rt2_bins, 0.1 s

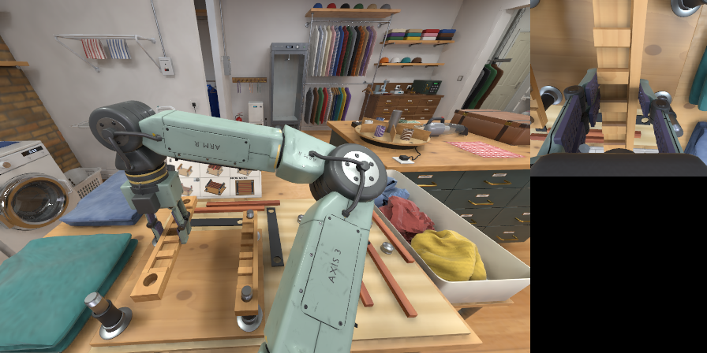R 575 88 186, -1 -1 -100, 23 97 -1, 43. Base. Camera 242 -28 510, 81 -26 -52, -31 -95 0

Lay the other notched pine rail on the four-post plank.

0 133 148 128 128 127 125 183 128 128 128
